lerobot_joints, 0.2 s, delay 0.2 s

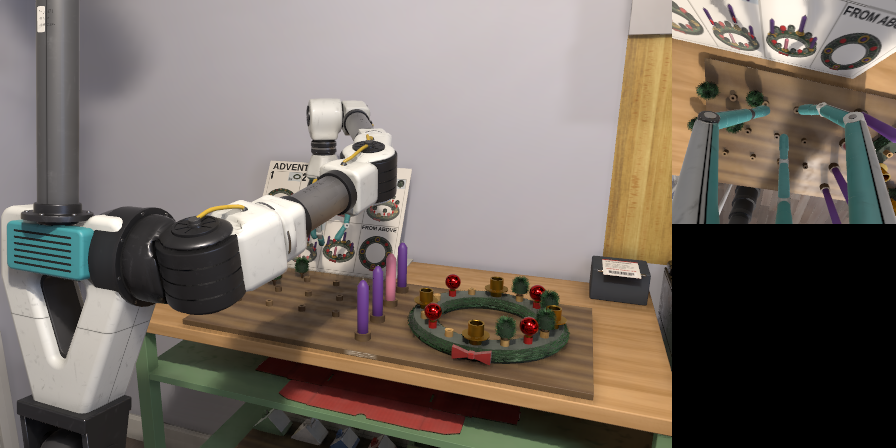R joints 109 19 -86 50 -87 102 -41, 713 -91 976, 0 0 -100, -30 -95 0, 50, tips 0 -31 199, 28 16 200, -27 16 200. Torso joints 238. Base. Camera -540 -656 1371, 89 38 -25, 39 -92 -1
{"j1.pos": 108.9, "j2.pos": 19.3, "j3.pos": -86.1, "j4.pos": 50.5, "j5.pos": -87.2, "j6.pos": 102.0, "j7.pos": -40.6, "grip.pos": 29, "thumb_x.pos": 0.0, "thumb_y.pos": -31.1, "thumb_z.pos": 199.0, "index_x.pos": 27.7, "index_y.pos": 15.7, "index_z.pos": 199.8, "middle_x.pos": -27.5, "middle_y.pos": 15.7, "middle_z.pos": 199.7, "t1.pos": 237.9, "forward.pos": 0.0, "left.pos": 0.0, "turn_left.pos": 0.0}

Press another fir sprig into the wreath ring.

{"j1.pos": 105.6, "j2.pos": 13.6, "j3.pos": -86.5, "j4.pos": 48.8, "j5.pos": -88.0, "j6.pos": 98.3, "j7.pos": -42.9, "grip.pos": 29, "thumb_x.pos": 0.0, "thumb_y.pos": -31.3, "thumb_z.pos": 199.0, "index_x.pos": 27.5, "index_y.pos": 16.3, "index_z.pos": 199.9, "middle_x.pos": -27.1, "middle_y.pos": 15.8, "middle_z.pos": 199.8, "t1.pos": 237.9, "forward.pos": 0.0, "left.pos": 0.0, "turn_left.pos": 0.0}
